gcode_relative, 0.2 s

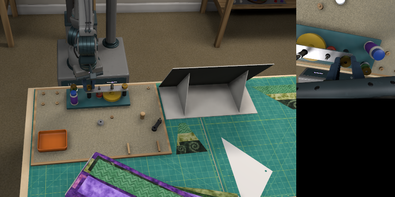R 371 12 93, 0 0 -100, 26 -97 0, 23. Base. Camera 1443 -17 1223, -65 18 -74, 16 98 9

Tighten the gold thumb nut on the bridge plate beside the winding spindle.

G91 G1 X0.4 Y-0.9 Z-0.1 A0.0 B0.0 C-24.3 S15.3
